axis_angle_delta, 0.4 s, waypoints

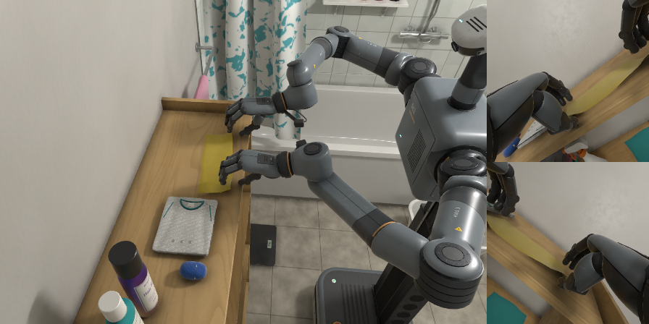R 636 -12 34, 56 11 -82, 81 16 57, 26, tips 16 25 124, 25 67 124, 6 68 124, -14 68 121. L 621 178 33, 57 0 -82, -82 1 -57, 35, tips 17 -21 124, 26 -73 124, 6 -72 124, -15 -73 121. Camera 534 798 724, 7 -70 -71, -100 -10 0

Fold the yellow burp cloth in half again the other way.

right position: -2.8 -4.6 4.3; rotation: -0.38 0.92 0.13 0.1; gripper: 2.5; thumb: 0.1 0.0 0.0; index: 0.0 0.0 0.0; middle: 0.0 0.0 0.0; ring: 0.0 0.0 0.0
left position: 1.2 -1.5 1.9; rotation: 0.30 0.41 -0.86 12.4; gripper: 6.2; thumb: 0.0 1.4 0.0; index: 0.1 -1.3 0.0; middle: 0.0 -1.4 0.0; ring: -0.1 -1.4 0.0
